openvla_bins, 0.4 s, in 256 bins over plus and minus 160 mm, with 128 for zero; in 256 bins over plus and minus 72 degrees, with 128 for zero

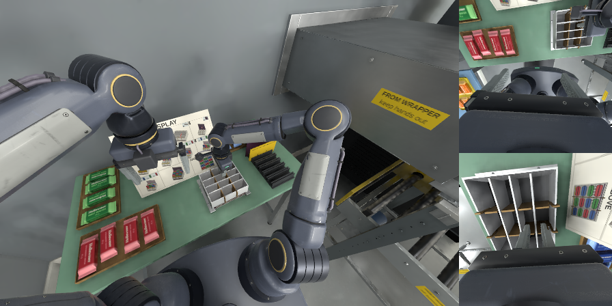R -35 85 702, 0 66 75, -45 -67 58, 22. L -168 52 384, 0 66 75, 96 -21 18, 110. Base. Camera 1534, 0 -66 -75

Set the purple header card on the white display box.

155 88 118 127 129 127 52 128 128 128 128 128 128 255 128 128 128
